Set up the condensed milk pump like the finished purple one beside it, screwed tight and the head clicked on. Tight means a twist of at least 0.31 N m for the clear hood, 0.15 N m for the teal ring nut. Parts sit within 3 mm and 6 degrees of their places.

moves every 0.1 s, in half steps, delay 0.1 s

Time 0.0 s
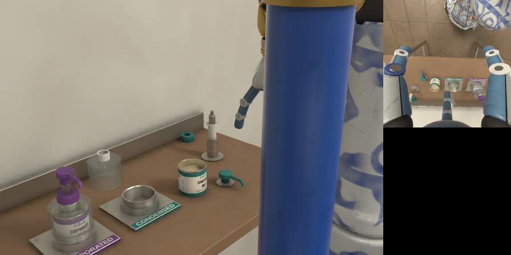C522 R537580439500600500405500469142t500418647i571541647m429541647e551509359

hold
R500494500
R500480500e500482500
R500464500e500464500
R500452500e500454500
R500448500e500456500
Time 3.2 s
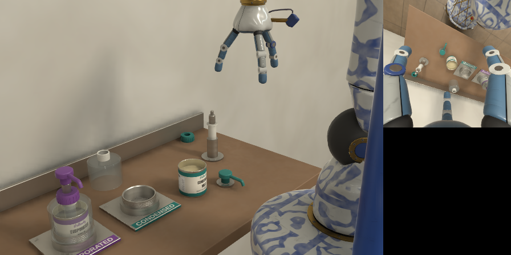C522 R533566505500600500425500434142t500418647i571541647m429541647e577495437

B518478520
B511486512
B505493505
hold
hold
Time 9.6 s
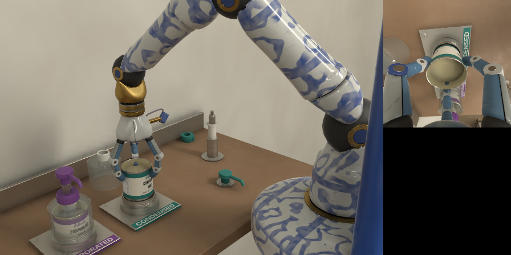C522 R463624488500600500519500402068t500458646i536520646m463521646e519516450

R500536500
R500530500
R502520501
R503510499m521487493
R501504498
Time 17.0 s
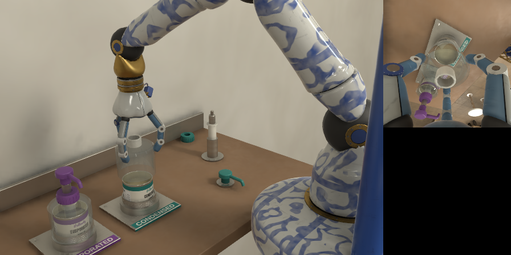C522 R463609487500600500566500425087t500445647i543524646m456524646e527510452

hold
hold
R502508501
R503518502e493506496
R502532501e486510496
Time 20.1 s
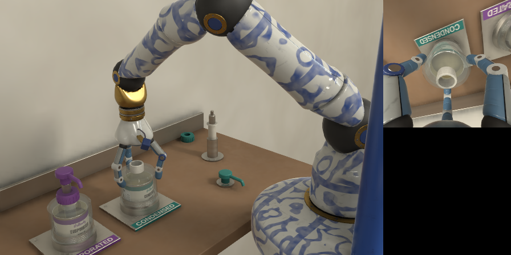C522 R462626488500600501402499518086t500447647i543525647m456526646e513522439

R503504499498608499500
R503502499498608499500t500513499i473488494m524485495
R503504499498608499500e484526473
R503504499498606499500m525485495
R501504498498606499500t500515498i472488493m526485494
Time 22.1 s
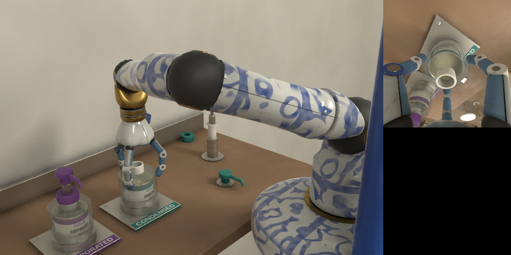C522 R463627488500600500571500430087t500446647i543525646m456525646e501547418

Rt500498500i501500500m499500500
R499502502t500497500i501500500m499500500
Rt500497500i502500500m499500500
Rt500495500i506503500m496502500
Rt500498500i507503500m495502500
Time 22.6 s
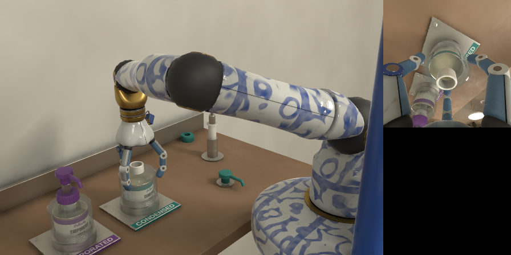C522 R463627488500600500567500426093t500443647i545527647m453528646e501548418

Ri505503500
Ri502501500m499501500
R500500500500496500500t500499500i501501500m499501500
R500500500500476500500
R500500500499450502500e503490502
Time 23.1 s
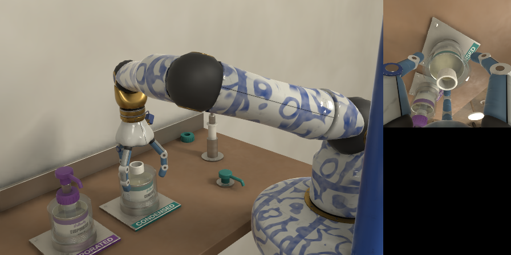C522 R463627488500600500568500426102t500441647i551530647m449530646e501548418

R500498500499426502500i501500500
R500500500502410501500
R500500500502402501500e507478507
R501498498500400500500
R500498500500400500500
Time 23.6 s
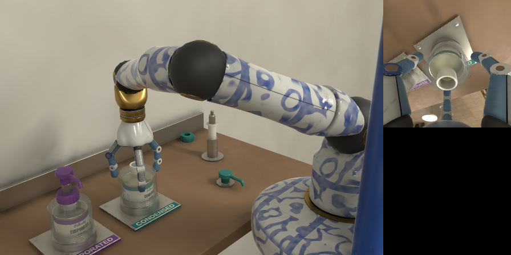C522 R463627488500600500599500486103t500440647i552530647m448530646e502543420

R502500501500398500500e510476514
R500500500501400503500
R500500500501400503500e510478514
R502498501500400500500
R500498500500400500500
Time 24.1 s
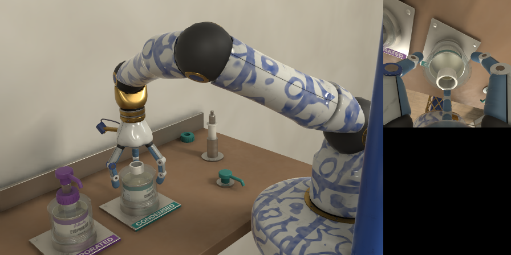C522 R463627488500600500571500570103t500440647i552530647m448530646e505537424

R500498500500400500500e511474519
R502498501500400500500
R500500500500400500500
R500500500499402502500e511478519
R500498500499402502500
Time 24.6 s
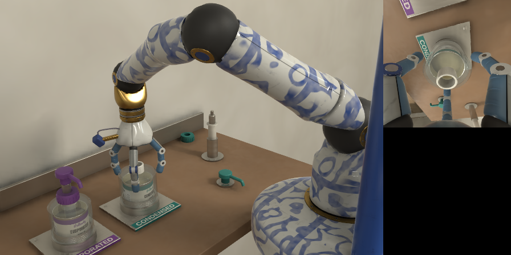C522 R463627488501600500486500599103t500440647i552530647m448530646e508530430

R500498500502402501500
R500500500502418501500
R500500500500436500500t500503500i498499500m503498500
R500498500500456500500t500505500i496498500m505497500e504496508
R500498500500472500500t500505500
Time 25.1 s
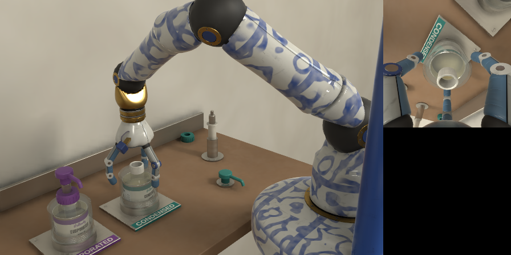C522 R463627488500600500420500560103t500441647i552530647m449530646e511525435

R501500498500486500500i496498500m505497500
R500500500500500500500t500502500i496497500m505497500
R500500500500526500500i496497500m504498500
R500500500500552500500t500502500i496498500m500500501
R500500500498578499500t500503500i500501500m499500500
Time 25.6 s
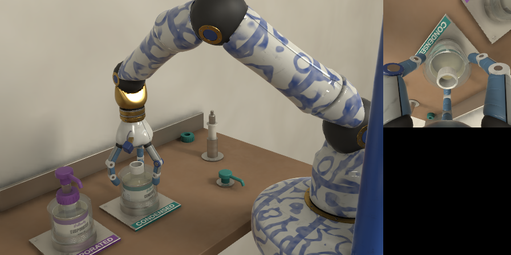C522 R463627488500600500417500555091t500446647i547526647m455527646e511525435

R502500501498598499500t500504500e485524476
R502502501500608500500t500510499i484493498m515491498
R500502500500608500500t500522497i469483493m530482493
R499502502500608500500t500531493i458477486m540477487e485528476
R500500500498608499500t500527495i463480490m534481490
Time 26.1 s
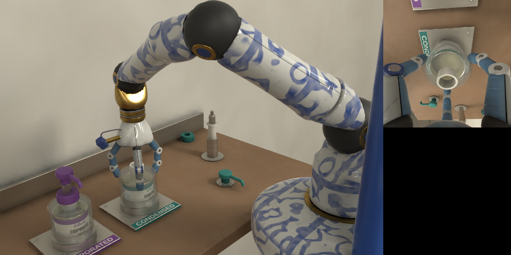C522 R463627488500600500488500599087t500449646i546525646m456525646e508530430

R500500500501608498500t500522496i470485493m529486493
R500500500501608498500t500517498i475487496m524488496e487530477
R500502500500610500500t500514499i480489497m520491497
R500502500498608499500t500511499i482491498m518492498e486532481
R502502501498608499500t500510499i483491498m516493498
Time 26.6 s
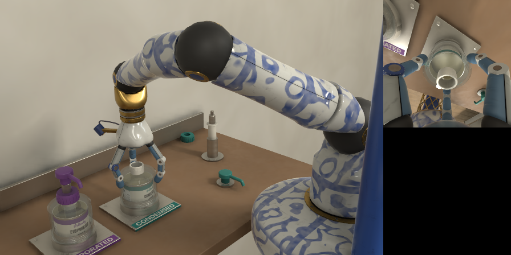C522 R463627488500600500577500564087t500449646i546525646m456525647e504537423

R500502500499608497500i483492498
R502502501498608499500t500512499i481490498m518492498e490530486
R501502503498606499500t500513499i480490497m520491497
R502502501498592499500
R502502501500574500500
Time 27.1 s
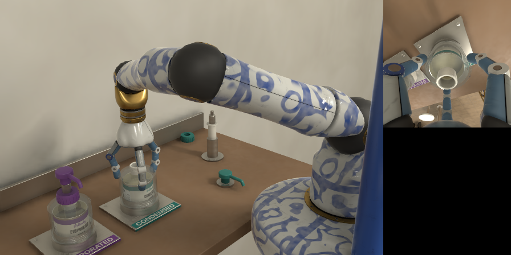C522 R463627488500600500596500471087t500448646i546525646m456526647e502545419

R501502503500554500500i479492498m518490497e494516494
R501502503498536499500
R502502504498520499500i478494498m515489497
hold
Rt500512499m514487498
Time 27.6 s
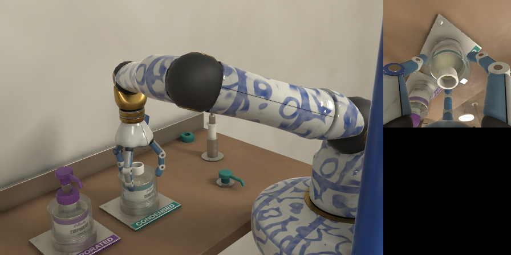C522 R462628488500600500575500434087t500449647i548523646m458528647e501548418

hold
Rt500509500i484494499m510490499
Rt500503500i494499500m504497500
Rt500499500i501500500m500501500
Rt500499500i501501500m499501500
Rt500498500i502501500m499500500
R502500501t500498500i502502500m499500500
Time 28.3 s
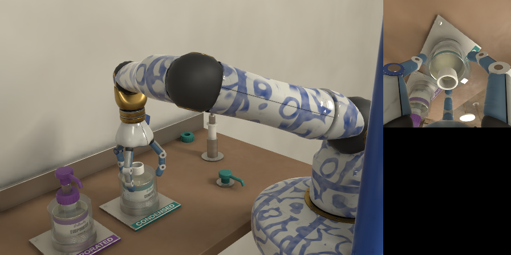C522 R463628488500600500575500433091t500447647i549524646m456530647e501548418

R502500501500502500500t500496500i503502500m498501500
R500500500t500497500i501501500m498501500
Rm498501500
Rm498500500
R500496500500498500500t500498500i501503500m496500500
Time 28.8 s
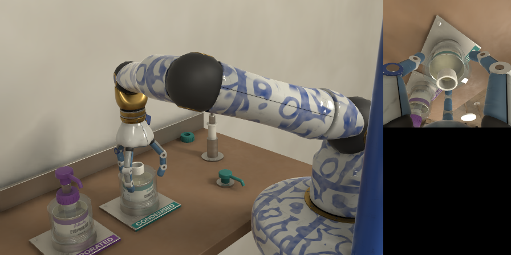C522 R463628488500600500574500433097t500443647i551525646m454531647e501548418

R502476501500486500500t500497500i501504500m495500500
R504452505500472500500t500504500i495501500m501496500
R516428520500456500500t500510500i490497500m508494500
R527414539500444500500t500513500i489495500m509494500e517448528
R539420560500438500500i489494500m510494500e517448543
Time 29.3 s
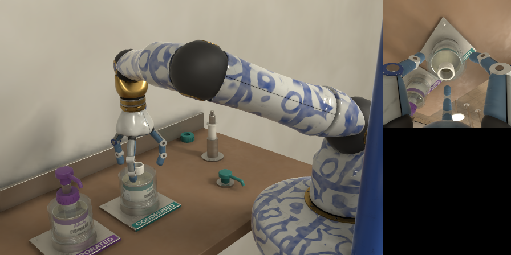C522 R464619490500600500585500448094t500446647i548527646m452528647e503542420

R551434575500434500500t500505500i489494500m510494500e516450556
R559450585500434500500t500507500i490494500m510494500e516456563
R561460589500436500500t500511500i490494500m511494500e517462569
R562470591500436500500t500512500i490494500m511494500e516468573
R563476593502436501500t500512500i496498500m505497500
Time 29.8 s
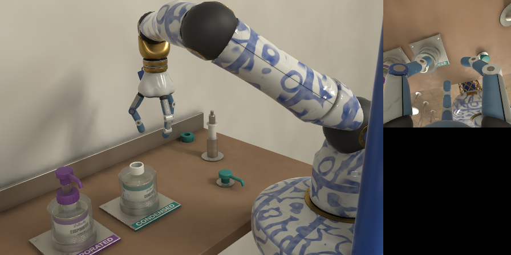C522 R477602510500600499600500504062t500459647i532519647m467519647e507529435

R565482594502436501500t500506500i496498500m505497500
R565488594503434499500i499500500m501499500
R564492595503434499500t500506498i490494497m511494497
R565496594502436501500t500502500i498499500m502499500e519498583
R567500595502436501500t500506498i494496498m507496497
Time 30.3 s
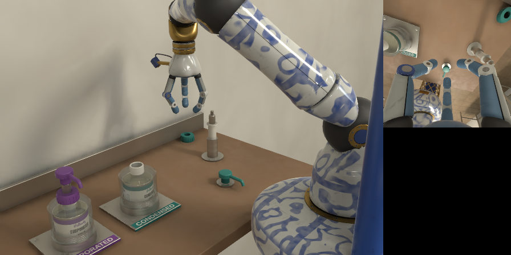C522 R494598534500600500580500560042t500471647i525515646m475514647e513523456

R565504594502436501500t500499501i503502501m497502501
R559510585502440501500
R549516571502450501500
R531522544503468499500
R514526519501484498500
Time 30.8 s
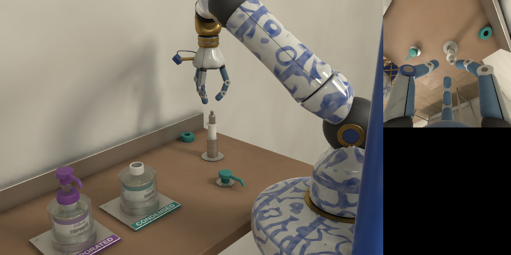C522 R510600557500600499537501593039t500472647i524514646m477514646e519525477

R502518504
hold
hold
hold
hold
R499512497t500505500i497498501m504497500
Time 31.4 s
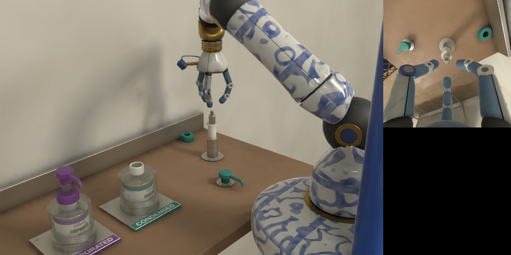C522 R512604560501600500531500595040t500472647i525514646m476514647e520527480

R499526497
R498542499t500504500i496498500e486516503
R500552500t500503499i496498499m504498499e485520504
R500550500t500500499i498499500m501500500e488518504
R500536500t500503500i498499500m502499500e492512504
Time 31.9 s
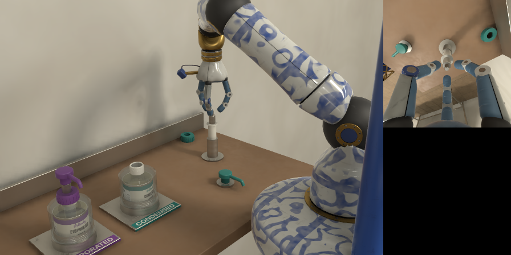C522 R512612559501600500531500595031t500477647i521512647m480511646e517529481

R500520500t500504500i496498500m503498500e496506502
Ri496497500m504498500e500502500
Rt500504500i496497500m504498500
Rt500504500i496497500m504498500
R500500500t500504500i496498500m504498500
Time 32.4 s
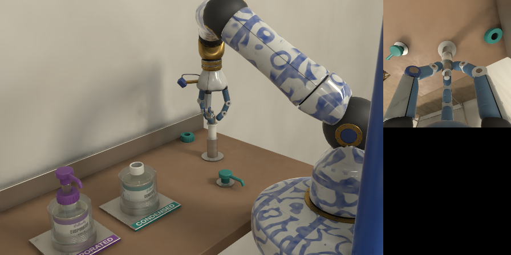C522 R512617559501600500531500595021t500482646i517509647m484509646e516531481

Rt500505498i492496497m507496497
Rt500514492i480489487m519488487
Rt500523486i470483477m529483477
R500496500t500521487i473484479m527484479
R500476500t500523486i471483477m529483478
R501452498t500524485i470482475m530483476
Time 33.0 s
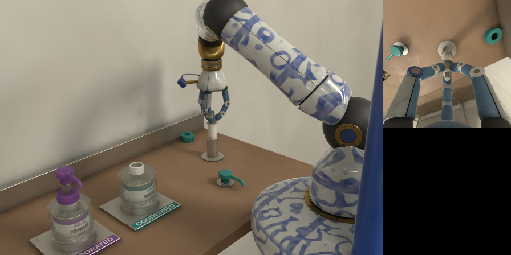C522 R512617559501600500531500595013t500486645i513508646m487508645e516531481

R501422498502494501500m530482476
R499402494500484500500e520466484
R486396478500470500500e519462474
R470404458500456500500e519458460
R457422438498448499500
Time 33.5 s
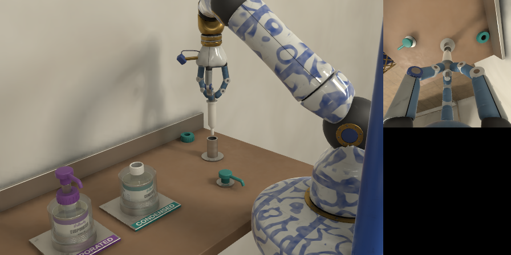C522 R511597558500600501520499598013t500486645i513507645m488508645e521523477

R450438424498448499500
R441454415498448499500
R438464409498448499500
R437474407498448499500e513474441
R437480407497448501500e512480446
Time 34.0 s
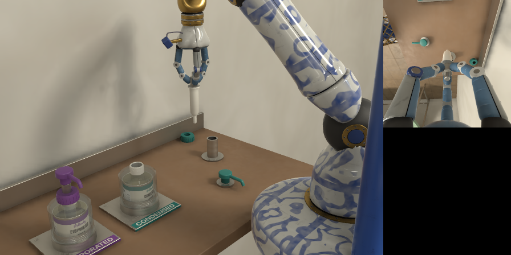C522 R497581538500600501473499596013t500486645i513507645m488508645e526512461

R437486407497448501500
R437490407500448500500
R437494407500450500500
R435498406498450499500
R437504407497448501500
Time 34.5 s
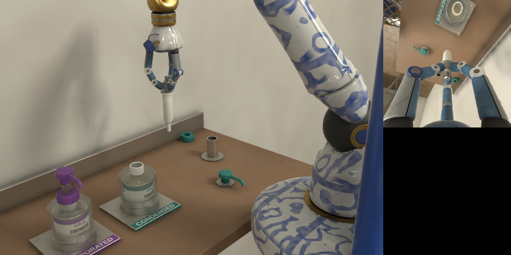C522 R480578513500600501431499573013t500486645i513507645m488508645e530508449

R437508410499448502500e494502469
R444512417499454502500
R451518429500462500500
R470522458500476500500
R488526482497488501500
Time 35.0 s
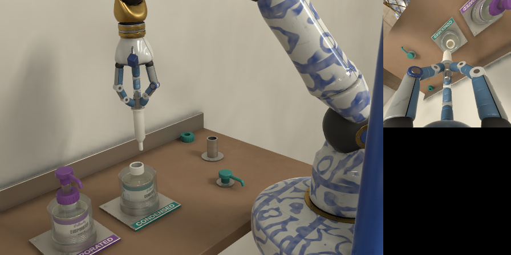C522 R466580492500600501408500540013t500486645i513507645m488508645e529508441

R498518496497496501500
R500506500
hold
hold
hold
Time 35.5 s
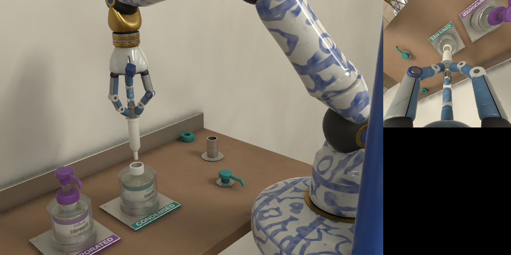C522 R463584488500600500405500532013t500486645i513507645m488508645e528509441

hold
R500508500
R501520498
R501536498
R500548500
R500548500
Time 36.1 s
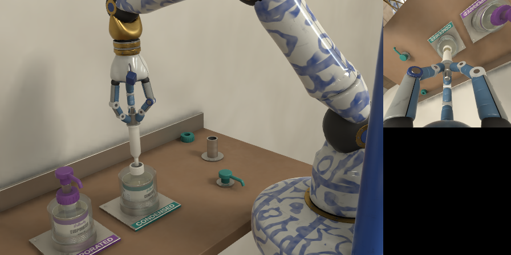C522 R463590488500600500405500532013t500486645i513507645m488508645e527509441

R500542500
R500546500
R500554500e483514493
R500564500
R500568500
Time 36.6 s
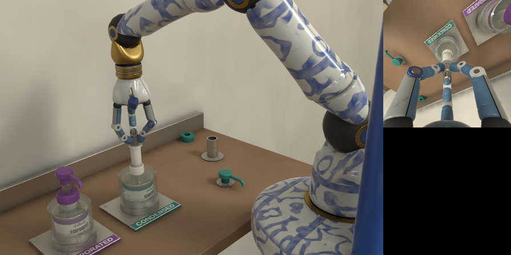C522 R463603488500600500405501532013t500486645i513507645m488508645e523512441

R500556500
R502538501
R502518501
R501506498
Ri470481475m529481476
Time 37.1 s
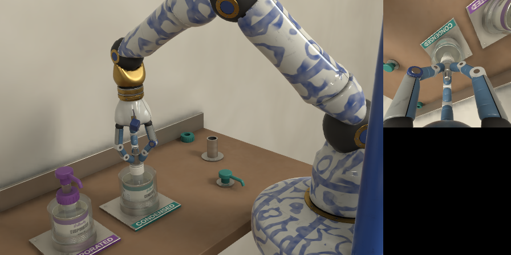C522 R463614488500600500405500532013t500486645i513507645m488508645e519516441

R500500500
hold
hold
Rt500519489i477485483m523485483
Rt500507497i491494496m509495496
Rt500499500i501500500m499500500
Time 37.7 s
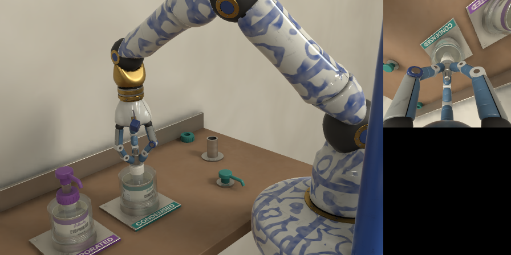C522 R463615488500600500405500532013t500485645i513507646m487507645e519516441

Rt500499500i501501500m499501500
Rt500499499i501501499m499501499
Rt500499499i501501499m499500499
hold
hold
R500496500500498500500t500497500i503502500m497502500
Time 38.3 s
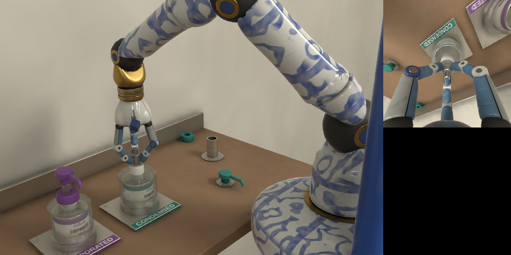C522 R463615488500600500405500532019t500482645i516509645m485509645e519516441

R500480500502492501500t500490501i508505501m491505501
R501460503502486501500t500484501i513508501m486508501
R502452516502480501500t500484501i514508501m486508501
R500454536502476501500m490506501
R502466566502470501500
